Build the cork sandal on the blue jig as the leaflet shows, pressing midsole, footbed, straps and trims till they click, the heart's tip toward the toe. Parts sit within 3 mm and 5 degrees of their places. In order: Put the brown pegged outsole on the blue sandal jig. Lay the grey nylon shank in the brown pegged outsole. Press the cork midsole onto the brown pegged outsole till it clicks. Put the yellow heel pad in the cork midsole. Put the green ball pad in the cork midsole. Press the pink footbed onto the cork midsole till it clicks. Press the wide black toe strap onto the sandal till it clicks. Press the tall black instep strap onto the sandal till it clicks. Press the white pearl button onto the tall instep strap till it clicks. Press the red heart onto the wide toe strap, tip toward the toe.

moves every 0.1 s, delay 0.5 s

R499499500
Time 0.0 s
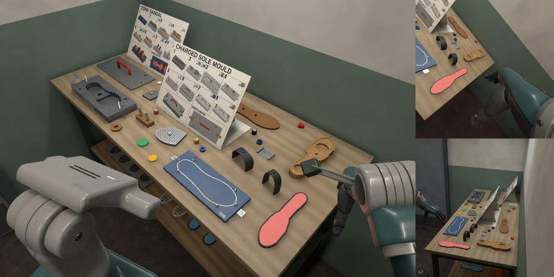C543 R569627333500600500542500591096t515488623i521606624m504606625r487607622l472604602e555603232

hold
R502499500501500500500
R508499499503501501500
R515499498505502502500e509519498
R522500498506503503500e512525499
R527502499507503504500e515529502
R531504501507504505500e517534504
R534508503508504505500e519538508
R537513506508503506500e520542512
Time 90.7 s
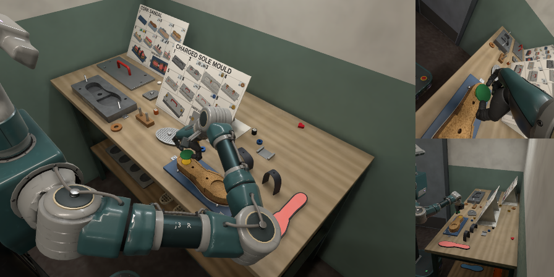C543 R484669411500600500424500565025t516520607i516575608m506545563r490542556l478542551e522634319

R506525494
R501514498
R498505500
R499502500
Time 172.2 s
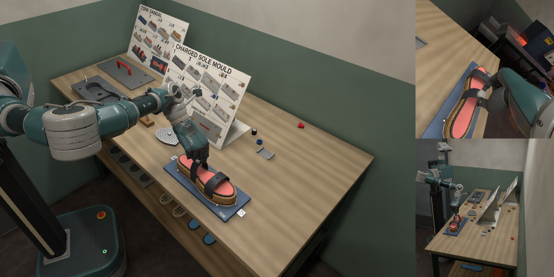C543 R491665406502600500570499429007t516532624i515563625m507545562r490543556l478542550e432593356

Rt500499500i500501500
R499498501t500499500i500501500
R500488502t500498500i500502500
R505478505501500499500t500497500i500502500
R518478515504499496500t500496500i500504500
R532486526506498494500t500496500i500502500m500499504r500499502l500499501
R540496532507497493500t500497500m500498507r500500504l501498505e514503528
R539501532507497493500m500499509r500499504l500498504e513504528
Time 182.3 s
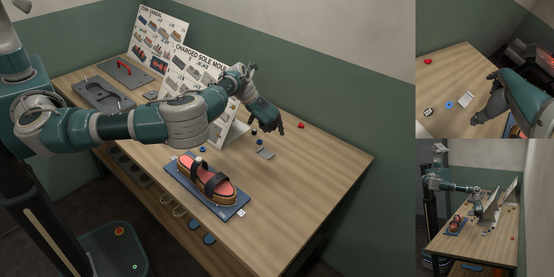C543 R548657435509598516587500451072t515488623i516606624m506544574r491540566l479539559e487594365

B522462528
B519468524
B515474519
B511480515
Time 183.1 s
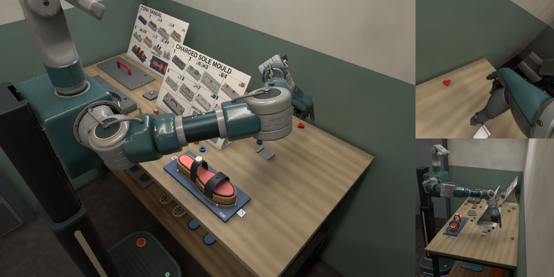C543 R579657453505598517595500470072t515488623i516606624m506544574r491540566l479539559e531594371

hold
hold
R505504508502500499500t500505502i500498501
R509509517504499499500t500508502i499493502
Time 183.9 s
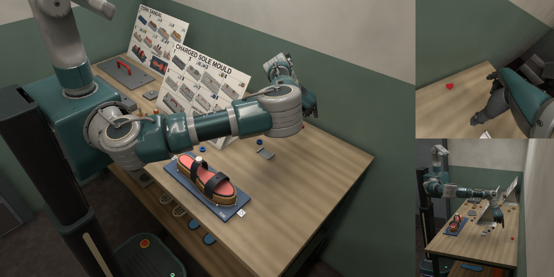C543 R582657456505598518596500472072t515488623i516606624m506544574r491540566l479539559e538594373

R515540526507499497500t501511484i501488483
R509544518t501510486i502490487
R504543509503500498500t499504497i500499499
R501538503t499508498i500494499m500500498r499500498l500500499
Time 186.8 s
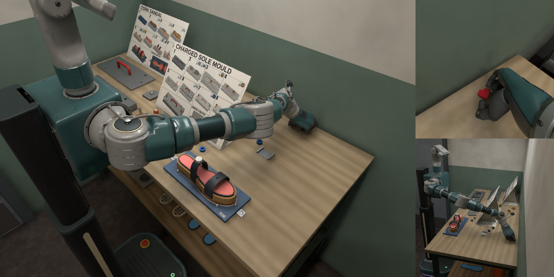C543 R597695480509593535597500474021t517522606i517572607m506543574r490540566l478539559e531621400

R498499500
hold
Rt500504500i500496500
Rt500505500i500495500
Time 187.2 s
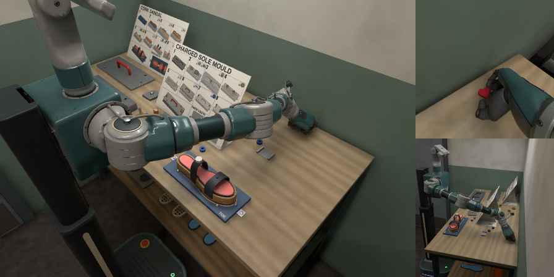C543 R597695480509593535597500474021t517522606i517572607m506543574r490540566l478539559e531621400

Ri500495500
Rt500503500i500495500
Ri501495500
Rt501502500i501495500
Rt500503500
Rt500500499i500498499
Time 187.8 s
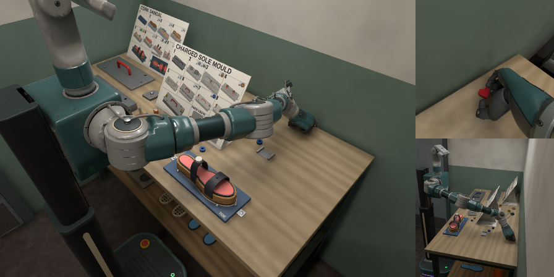C543 R597695480509593535597500474018t517524607i517569608m506543574r490540566l478539559e531621400

Rt500503498i501496497m500500498r500500498l501500498
Rt500504498i501495497m500500497r500500497
Rt500502499i500497498m500500497l501500497
Rt499500500i500498499m500500497r500500497
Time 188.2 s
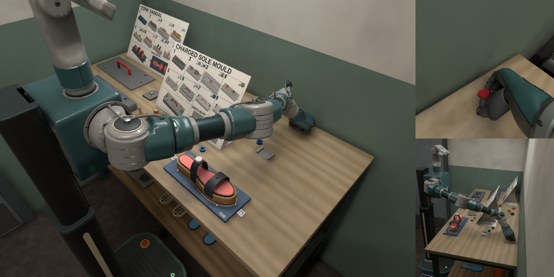C543 R597695480509593535597500474013t517526607i518565608m506543574r490540566l478539559e531621400

Rm500500497r500500497l500500498
Rm500500497l500501498
Rr500501498
Rt500502499i500496499m500501498l500501499
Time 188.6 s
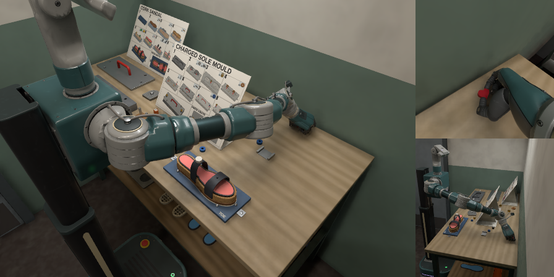C543 R597695480509593535597500474011t518528606i518564608m506543572r490540564l479539558e531621400

hold
hold
hold
R498486499
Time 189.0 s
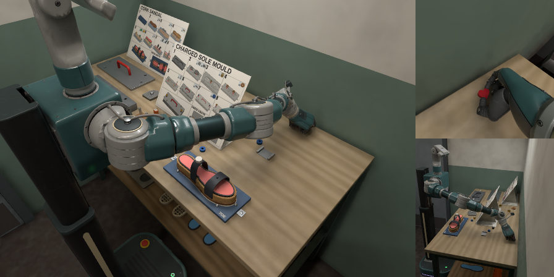C543 R597695480509593535597500474012t517527606i518564608m506543569r490540561l479539555e531621400

R498472499
R498456499r500501499
R495450496500498500500e508470485
R487450489500492500500
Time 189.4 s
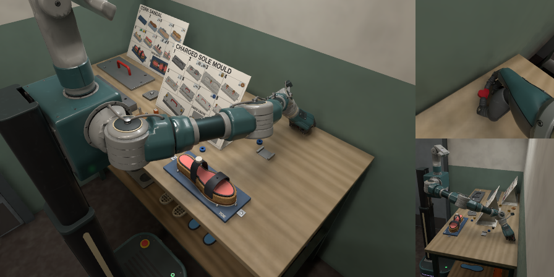C543 R597695480509593535597500474012t517528606i518564608m506544567r490541560l478540554e531621400

R478458479499486500500
R471475472499482500500t500502499i501495498l500500499
R468489469500481500500t500503499m500500499r500501499
R465498469500480501500i501494498m500500498r500501498l500501498e505495447
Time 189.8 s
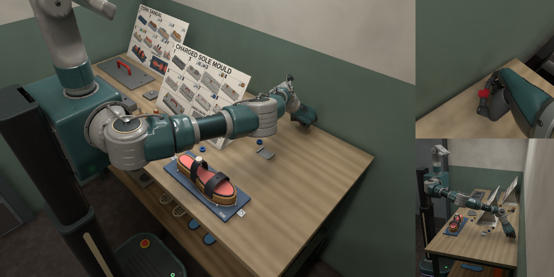C543 R597686480509593535597500474012t517528606i518564608m506544567r490541560l478540554e533616396

R465499470500479501500t500504498i501493497m500500497r500501498e501494448
R465500470500479501500t500505498r500501498l500501498
R465500469500479501500m500501498
R466500469500479500500
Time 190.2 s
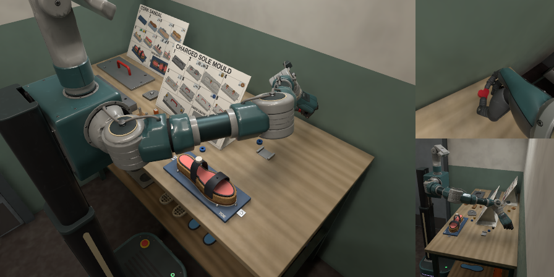C543 R589669472504593535599499490011t517528606i518564608m506544567r490542559l478540554e538604379

R466499469500479500500
R466500469499479501500
R466500469499479501500e487501459
R466500470500479500500e485500460
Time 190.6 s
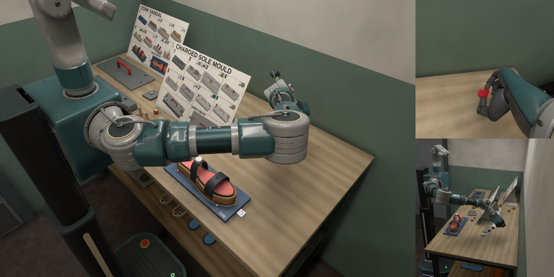C543 R576668460494593535598499518011t517528607i518564608m507544564r490543557l478541552e540601358

R465499470500479500500
R465499470500479501500
R466499470500479501500
R466500470500479501500
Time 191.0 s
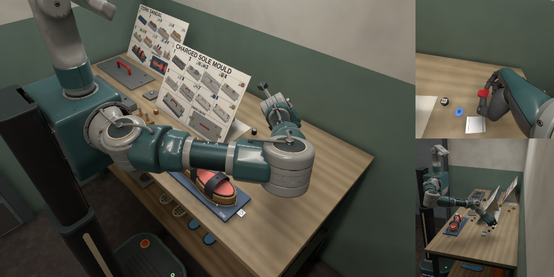C543 R562668446485593532589499545012t517528607i518564608m506545563r490543556l478542551e536603339

R466499470500480500500
R466499470500480500500
R465499470500479501500
R465499471499479501500
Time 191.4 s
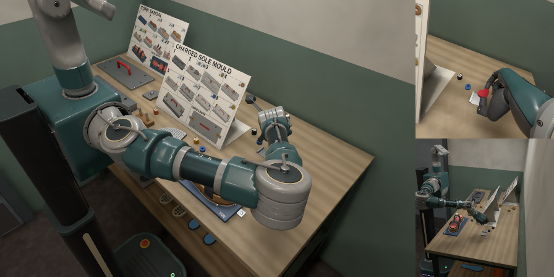C543 R551668435478594527575499566012t517528607i518564608m506545563r490543556l478542551e530604324

R465499471499479501500
R465499471500479500500
R464498471500479500500e476512479
R464497471500479501500
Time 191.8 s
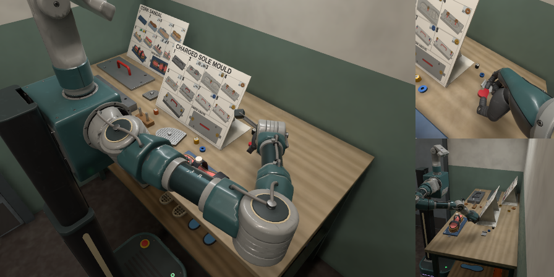C543 R536668421470594519550499586012t517528607i518564608m506545563r490543556l478542551e522609310

R465498473500480501500
R470505477500483501500
R476510482499487500500
R486511490499492501500t500504497r499500499
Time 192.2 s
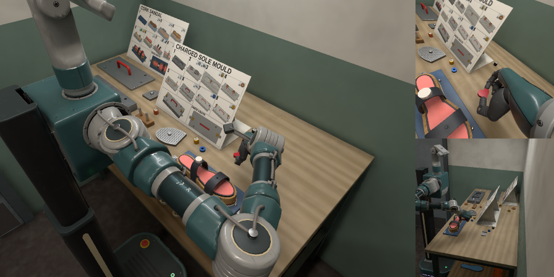C543 R522667408466594509523499597012t517528607i518564608m506545563r490543556l478542551e513612301

R494509496t500501498i501495498
R499506500i501496499m500499502r500499501l501500501
Rm500499503r500499502l501499502
Rt499501499r500499503
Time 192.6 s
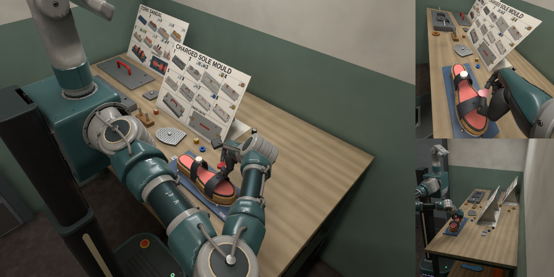C543 R510667398465594502499498600012t517528607i518564608m506545563r490543556l478542551e505616295

Ri500496498m500500502
hold
hold
R500500500499502500500
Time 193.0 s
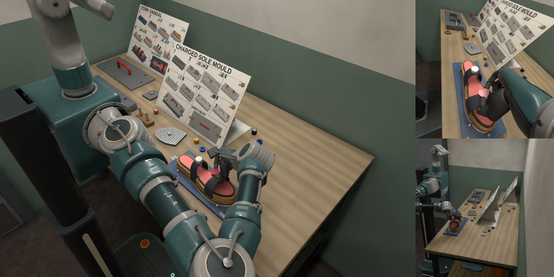C543 R505671394464593498490498599012t518528606i518564608m506545563r490543556l478542551e504616294

R501501499499505500500
R501503499499505501500
R500505499
R500506500
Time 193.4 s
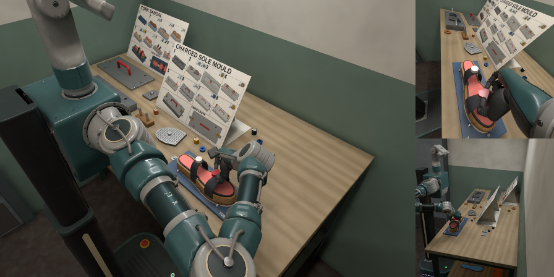C543 R506671394464593498490498599012t517528606i518564608m506544566r490542559l478541553e504616294

R499506500e498504499
R499506501
R498506500
R499506500
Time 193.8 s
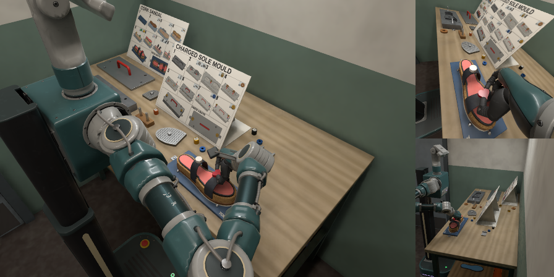C543 R506672393464593499494499600012t517528606i518564608m506545566r490542559l478541553e503616293

R499504500
R499499500t500502500i501495499l500500501
hold
R499499500
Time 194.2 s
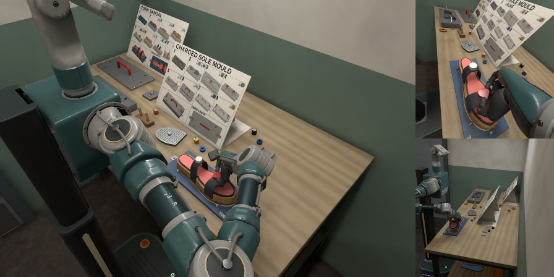C543 R506674393463593498495500600012t517528606i518564608m506545566r490542559l478541553e503617293

Rm500500499r500500499l501500499
hold
hold
Rt500501499i500497498
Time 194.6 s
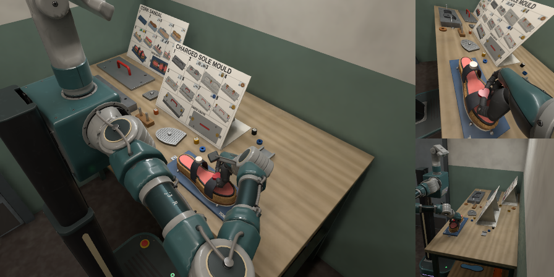C543 R506675393463593498495500600011t517528606i518564608m506545566r490542559l478541553e503617294

Rt500500499i500499500l500500501
Rt500499500i500501500m500500501r500500501
Rt500498500i500501500
Rt500497500i500502500
Ri500503500
Rt499493501i499508500m500500502r500499502l500500501
Rt499495500i499507499m500499505r500500502l500500502
Ri499504499m500499505r500500502
Rm500499505r500500502l500500502
Rm500500503r500500502
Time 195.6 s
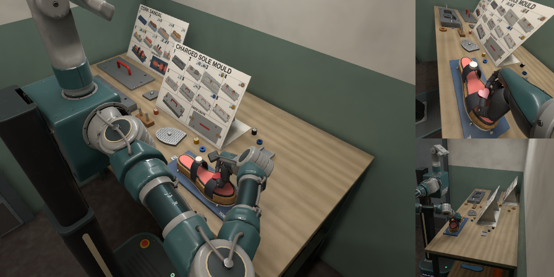C543 R506675393463593498495500600015t517526607i518566609m506544566r490542559l478541554e503617293

Rr500500502l500500502
R499499501r500500502
R499498501m500500501
R499496500r500500501l501500501
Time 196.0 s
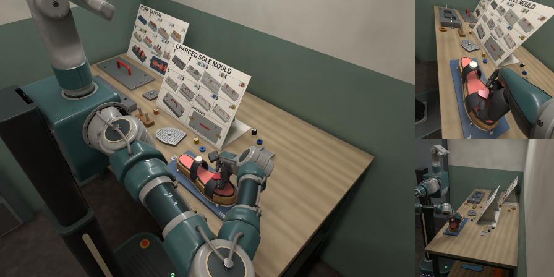C543 R506675393463593498495500600023t516520607i516573608m506543571r490542562l478540556e503617293

R499492500r500499501
R499490500l501499501
R499490501r500499501
R499492501
Rl500499501
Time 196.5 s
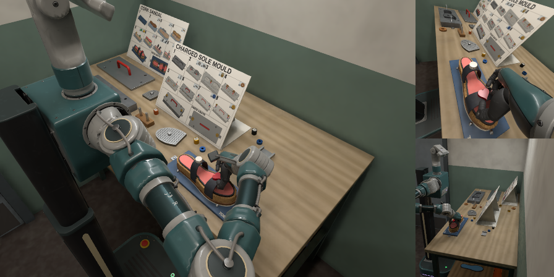C543 R506675393463593498495500600023t516520606i516573608m506543574r490541564l478540558e503617294

R499498500
hold
hold
hold
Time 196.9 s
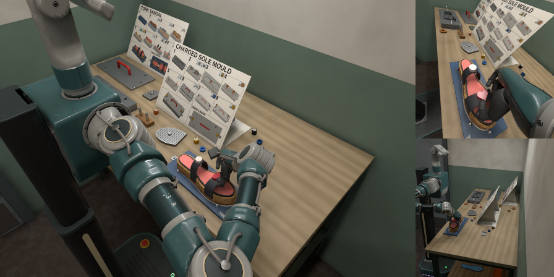C543 R506671393464593499495500600023t516520606i516573608m506543574r490540565l479540559e503617293

hold
hold
R499500501
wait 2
Rt500502500i500498500
R497500500t501505500i501495500
R495500500
R495500500i501495500
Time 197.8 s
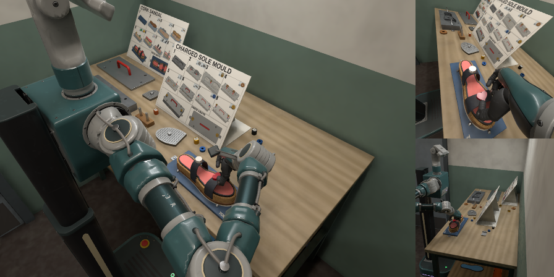C543 R506670393463593498495500600023t516520606i516573608m506543574r490540566l478539560e503617293

Rt500502500i500495500
R498501500t500502500i500495500
R499504500t500502500i500495500
R499506500t501503500i501495500
R499506500t500504500i500495500
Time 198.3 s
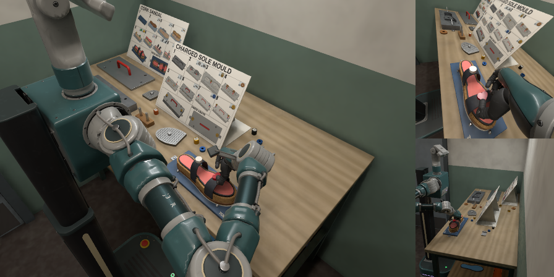C543 R506670393463593498495500600019t517523607i517570608m506543574r490540566l478539560e502617293

R498506500t500504500i501495500
R499506501t500504500i501495500
R499499500t500503500i501495500
R499499500t499503500i500496500
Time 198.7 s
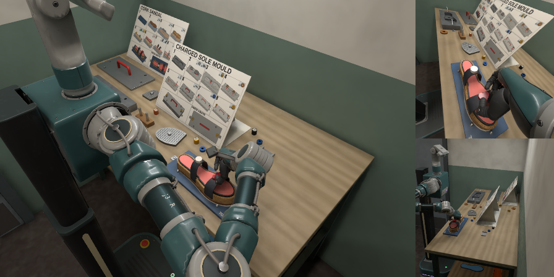C543 R505671393463593499495500600012t517527607i518563608m506543574r490540566l478539560e502617293

Rt499504500i500495500
Rt500504500
Rt500504500
Rt500504500
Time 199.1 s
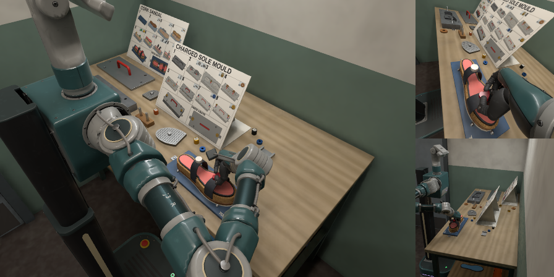C543 R505673393463593499495499600005t518531606i519558608m506543574r490540566l478539560e503617293

R499499501t500503500
R499494501t500504500
R499488501t500504500
R499480500t500503498i501496498
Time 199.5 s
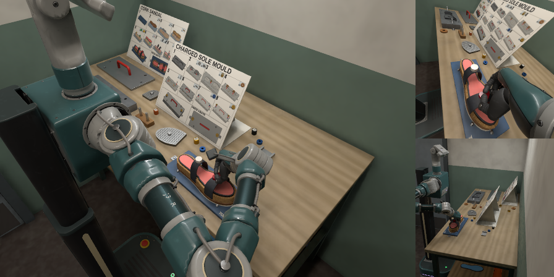C543 R505673393463593498495500600000t517536606i519552608m507543574r490540566l478539560e502617293

R498477500t501509494i502490493m500500497r500500498l501501498
R498483501t503516489i504484488r500500497l501500497
Rt503518488i504483487m500500497r500500497l501500497
Rm500500497r500500497l501500497
